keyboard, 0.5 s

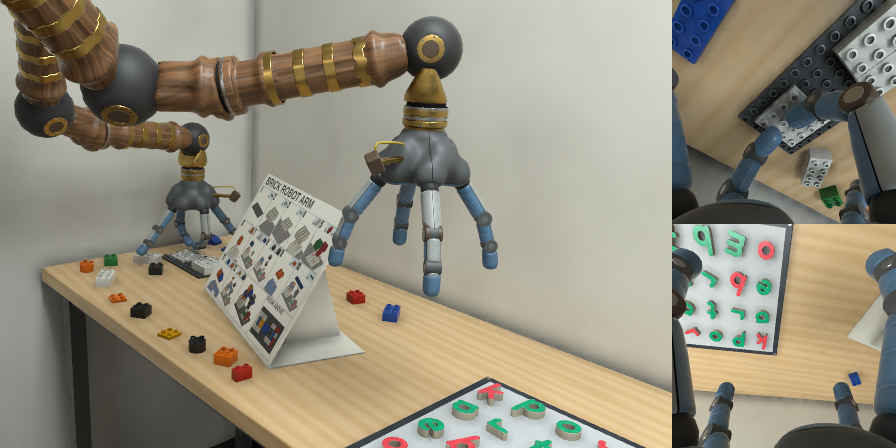R 124 272 891, 0 100 0, -9 0 100, 195, tips 0 -110 179, 109 0 179, 0 109 179, -109 0 179. L -346 508 1651, 0 100 0, 66 0 -75, 13, tips 0 16 162, 140 0 163, 0 -17 162, -141 0 162. Base. Camera 540, 1 25 97, 100 -5 0

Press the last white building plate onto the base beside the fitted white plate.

L> f21 x2 ring -2 0 -1
